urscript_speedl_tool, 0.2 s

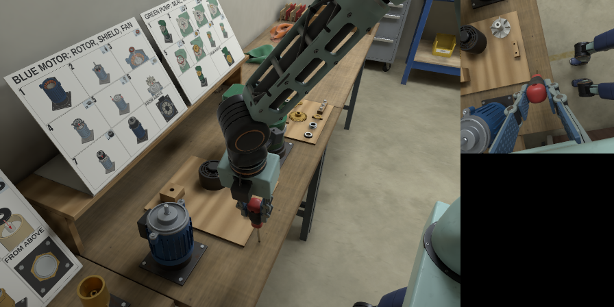R 48 557 527, 11 95 28, 92 1 -39, 31. Camera 719, 0 61 79, 100 1 0

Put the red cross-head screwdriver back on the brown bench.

speedl(in_tool([-0.075, -0.002, 0.017, 0.01, 0.12, -0.01]), a=5)
rq_move(254)
